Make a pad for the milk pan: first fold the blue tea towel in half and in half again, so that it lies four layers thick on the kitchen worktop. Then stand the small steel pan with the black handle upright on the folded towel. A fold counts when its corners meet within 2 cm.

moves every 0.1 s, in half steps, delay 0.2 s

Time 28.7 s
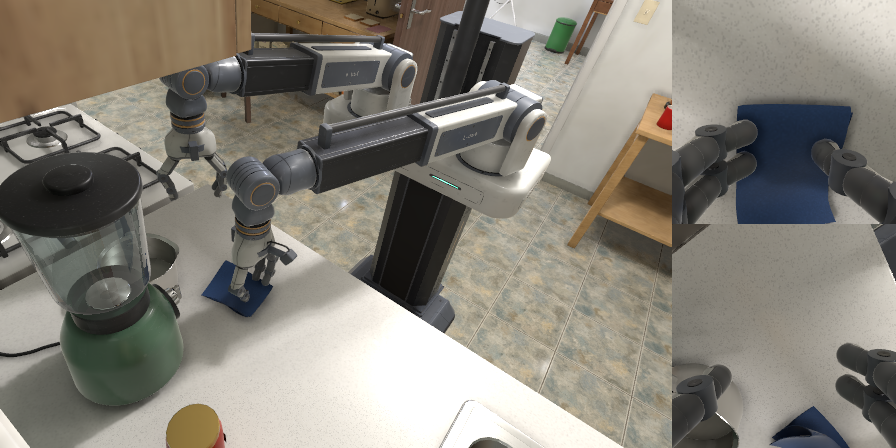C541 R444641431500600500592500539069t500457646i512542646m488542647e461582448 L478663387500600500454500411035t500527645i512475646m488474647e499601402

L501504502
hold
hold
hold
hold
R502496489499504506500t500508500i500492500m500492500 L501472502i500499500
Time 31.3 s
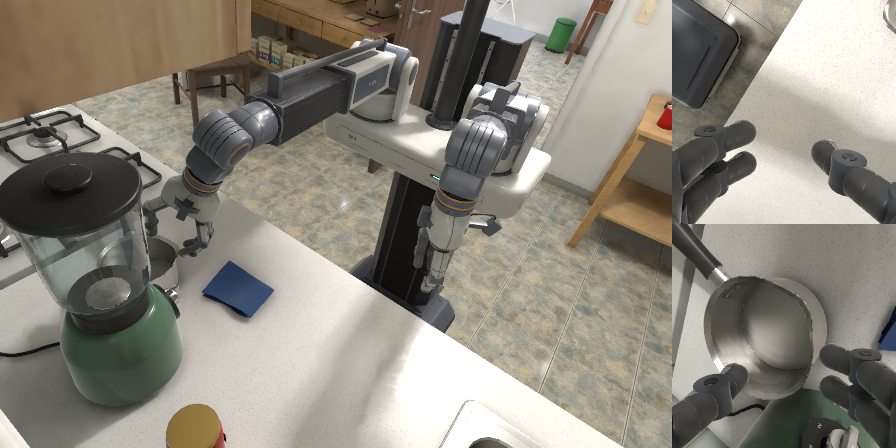C541 R441640392457590505590544490046t500468646i512531647m488531646e479586412 L554630374500600500489500401036t500527645i512474646m488474647e565574396

hold
hold
hold
R500496503 L500496503
R498496504
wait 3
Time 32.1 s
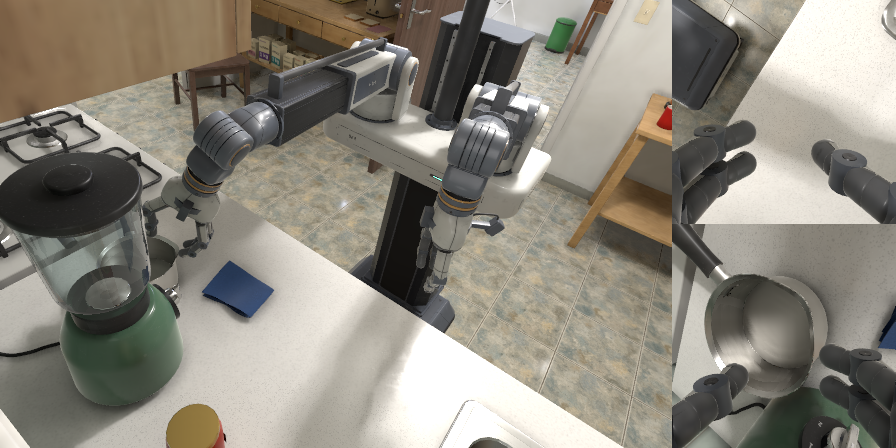C541 R441640392457590505589544490046t500468646i512531647m488531646e479586411 L555630374500600500490500401036t500527645i512474646m488474647e566574396

R515504504502486493500
R528512504505472486500
R539518506506458478500
R544520505508452474500
R548522504510448473500
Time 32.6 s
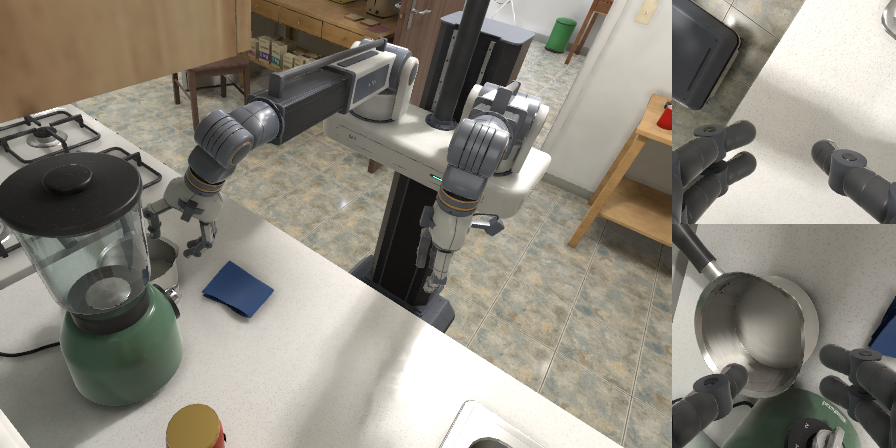C541 R444641393460592503592540499046t500468646i512531647m488531646e480586413 L555630374500600500490500401036t500527645i512474646m488474647e566574396

R548522504510448473500
R548522504509448471500
R546522506509450471500
R542524504508452474500
R535528504508456477500
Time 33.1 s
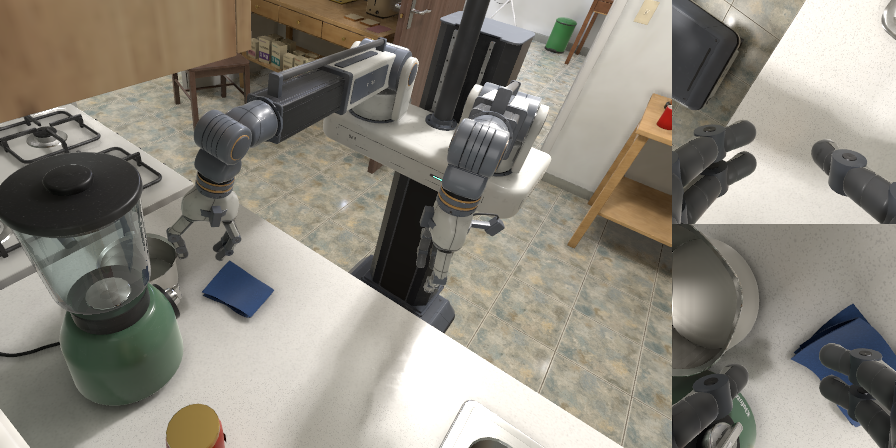C541 R456647393483599497589516542046t500468646i512531647m488531646e478588417 L555630374500600500490500401036t500527645i512474646m488474647e566574396

R525544507505472484500
R513558508502488493500
R503558510
R496544508
R493530508
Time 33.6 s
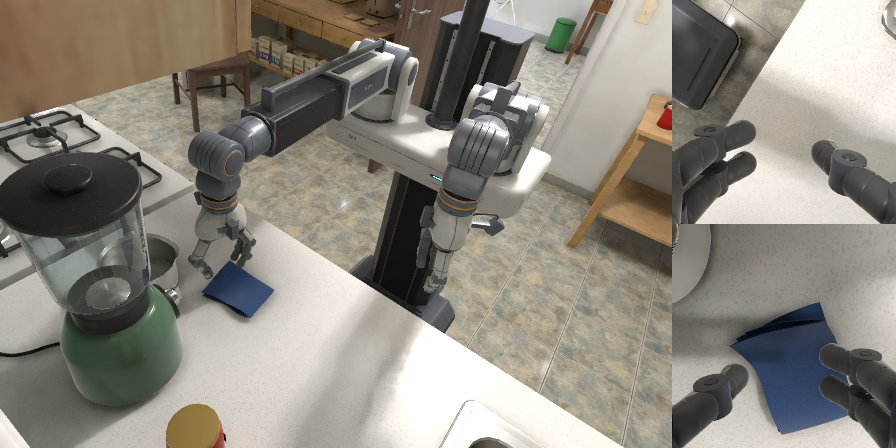C541 R464658394500600500574500568046t500468646i512531647m488531646e476596416 L555630374500600500490500401036t500527645i512474646m488474647e566574396

R492522506
R495514506
R496508505
R500502503
hold
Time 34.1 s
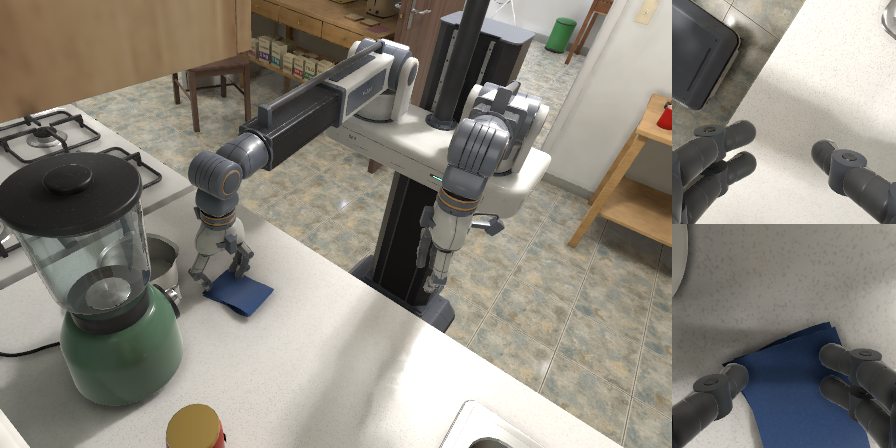C541 R462666396500600500574500568046t500468646i512531647m488531646e475603417 L555630374500600500490500401036t500527645i512474646m488474647e566574396

R501498502
hold
R501498502
R501500502
R501502502
R501502502
R501502502
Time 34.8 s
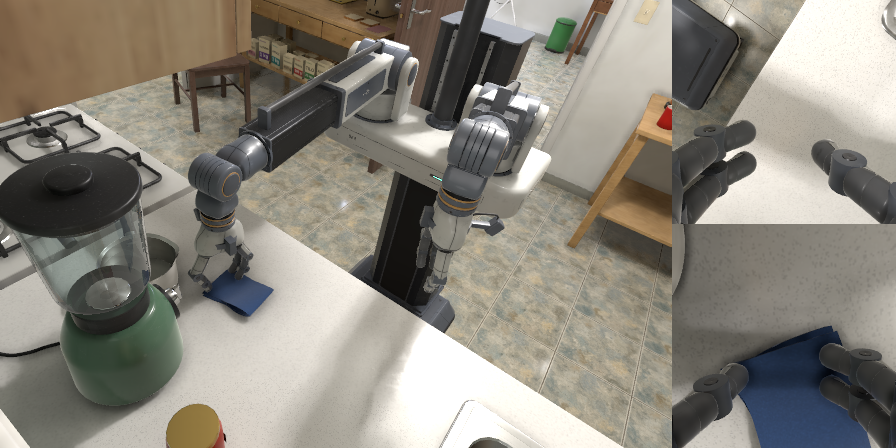C541 R462667396500600500574500568046t500468646i512531647m488531646e475604417 L555630374500600500490500401036t500527645i512474646m488474647e566574396

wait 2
R501486502m500500501
R501468502
R498444501
R493428500500502500500
R483426500498508504500
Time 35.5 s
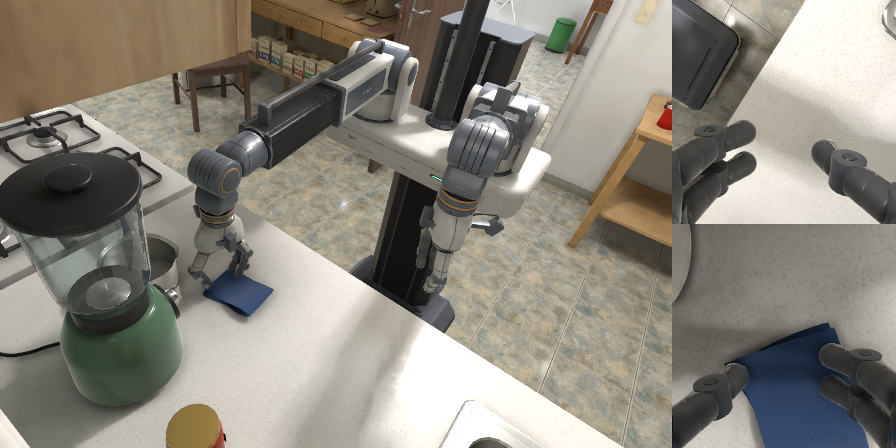C541 R462664396500600500574500568047t500468646i512531647m488531647e475602417 L555630374500600500490500401036t500527645i512474646m488474647e566574396

R474432499497518510500
R473448497495530516500
R472464496493542520500
R472476496491546524500
R469478495492548526500
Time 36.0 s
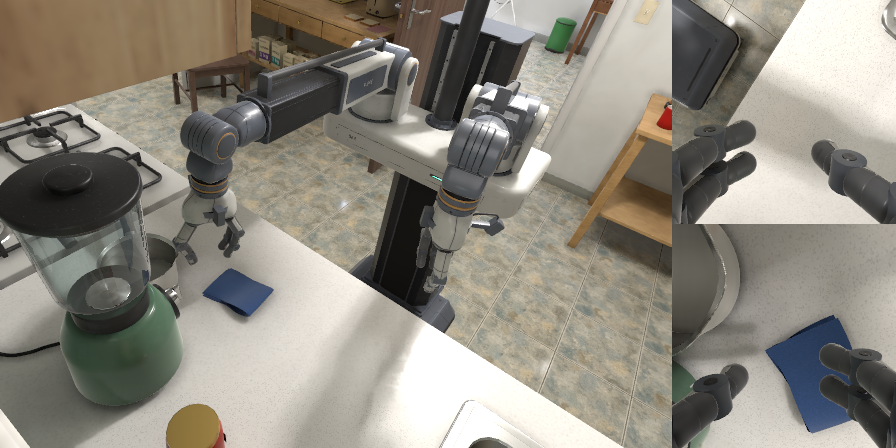C541 R457648395492600498583508555046t500468646i512531647m488531647e474589418 L555630374500600500490500401036t500527645i512474646m488474647e566574396

R465480493492548526500
R462480493490548527500
R461482494490548527500
R461482494492546526500
R468486494493538520500
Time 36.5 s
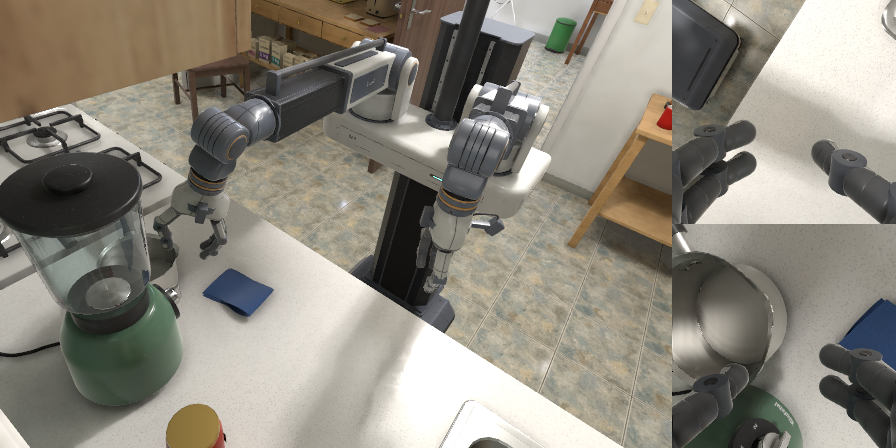C541 R447644393469595499594531516046t500468646i512531647m488531647e478587416 L555630374500600500490500401036t500527645i512474646m488474647e566574396

R476488495493528515500
R487492499496516508500
hold
hold
hold
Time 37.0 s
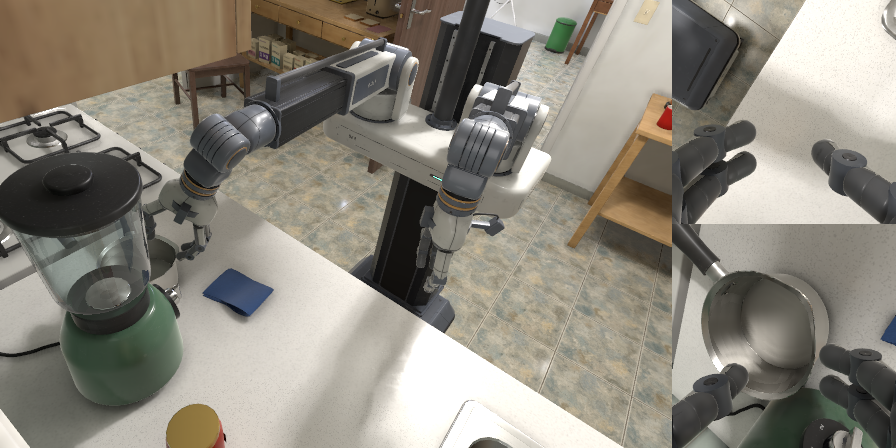C541 R440641392457590504590543490046t500468646i512531647m488531647e478587411 L555630374500600500490500401036t500527645i512474646m488474647e566574396

R501516502
R501534502501500502500
R501554502
R501562502
R501562502500498500500
R501552502
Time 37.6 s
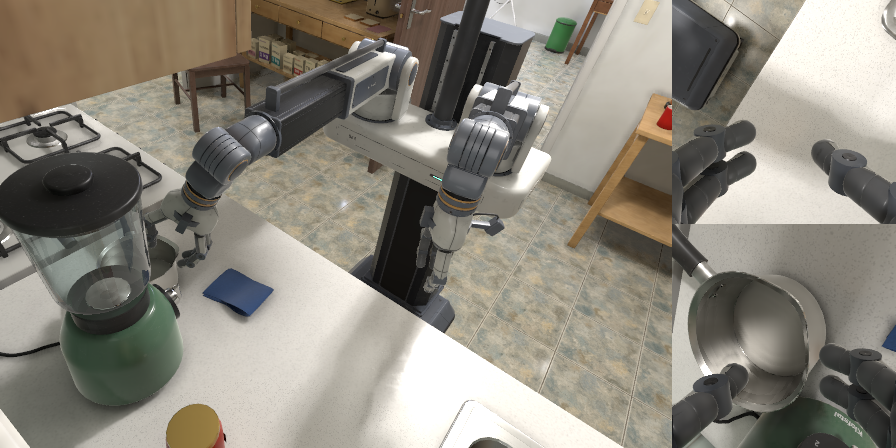C541 R440648392456590505589544490046t500468646i512531647m488531647e479593411 L555630374500600500490500401036t500527645i512474646m488474647e566574396

R501538502
R501526502
R501512502
hold
hold
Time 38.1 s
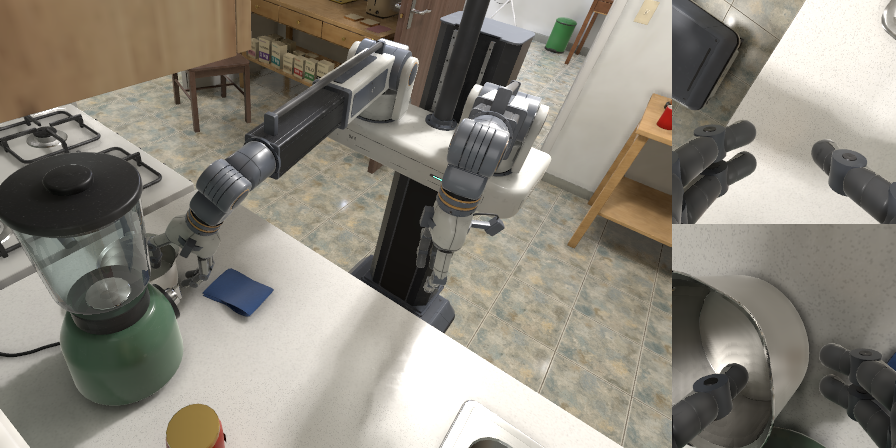C541 R440660392456590505589544491046t500468646i512531647m488531647e479604411 L555630374500600500490500401036t500527645i512474646m488474647e566574396

hold
Rt500505500i500494500m500494500
hold
Rt500505500i500494500m500494500
Rt500505500i500494500m500494500
Rt500505500i500494500m500494500
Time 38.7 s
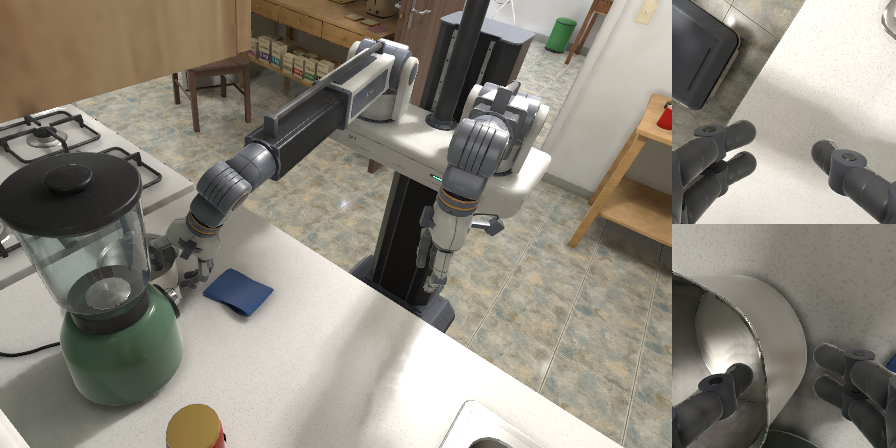C541 R441661392456590505589544491038t500472646i512526647m488526647e479604411 L555630374500600500490500401036t500527645i512474646m488474647e566574396

Rt500505500i500494500m500494500
Rt500505500i500494500m500494500
Rt500505500i500494500m500494500
Rt500505500i500494500m500494500
Rt500505500i500494500m500494500
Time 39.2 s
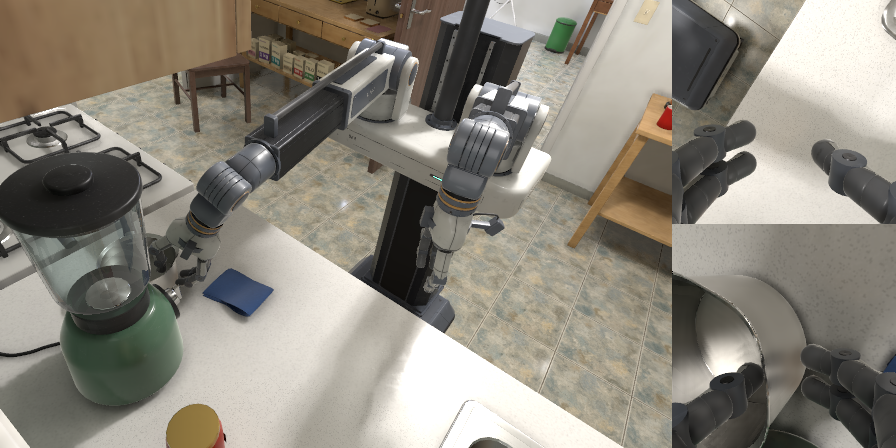C541 R441661392456590505589544491022t500479646i512518647m488518647e479604411 L555630374500600500490500401036t500527645i512474646m488474647e566574396

Rt500505500i500494500m500494500
Rt500505500i500494500m500494500
Rt500505500i500494500m500494500
Rt500505500i500498499m500494499
Rt500505500m500499499
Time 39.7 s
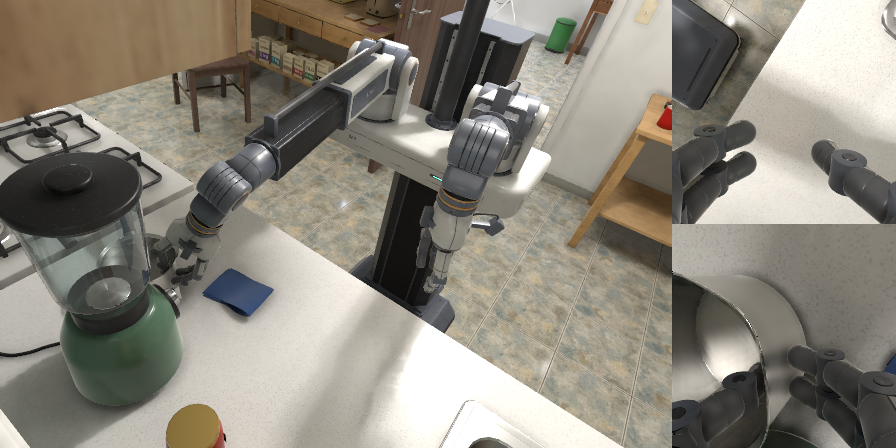C541 R441661392456590505589544491006t500487646i512510647m488510647e479604411 L555630374500600500490500401036t500527645i512474646m488474647e566574396

Rt500511494i500489495m500490495
Rt500522487i500480491m500481490
Rt500529480i500474486m500473485
Rm500475486
Ri500476487
Rt500528482m500476487
hold
